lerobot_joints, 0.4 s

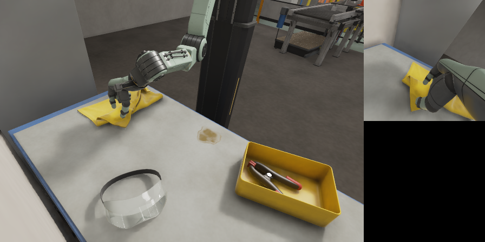R joints -18 20 85 -46 -109 102, 612 6 68, 16 -13 -98, -9 -99 11, 26, tips 19 25 149, 20 87 150, 8 53 90, -13 48 80. Torso joints 730. Camera 922 573 525, -60 -49 -64, -67 74 5
{"j1.pos": -18.0, "j2.pos": 19.7, "j3.pos": 85.3, "j4.pos": -46.4, "j5.pos": -108.9, "j6.pos": 101.7, "grip.pos": 22, "thumb_x.pos": 19.3, "thumb_y.pos": 24.8, "thumb_z.pos": 148.6, "index_x.pos": 19.7, "index_y.pos": 87.0, "index_z.pos": 150.3, "middle_x.pos": 8.2, "middle_y.pos": 52.7, "middle_z.pos": 89.7, "ring_x.pos": -13.5, "ring_y.pos": 48.4, "ring_z.pos": 79.6, "t1.pos": 730.0}

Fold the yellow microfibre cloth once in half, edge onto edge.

{"j1.pos": -19.0, "j2.pos": 21.0, "j3.pos": 81.2, "j4.pos": -48.6, "j5.pos": -109.9, "j6.pos": 104.1, "grip.pos": 22, "thumb_x.pos": 19.4, "thumb_y.pos": 24.9, "thumb_z.pos": 148.6, "index_x.pos": 19.6, "index_y.pos": 87.2, "index_z.pos": 150.3, "middle_x.pos": 8.1, "middle_y.pos": 52.6, "middle_z.pos": 89.7, "ring_x.pos": -13.5, "ring_y.pos": 48.4, "ring_z.pos": 79.7, "t1.pos": 730.0}
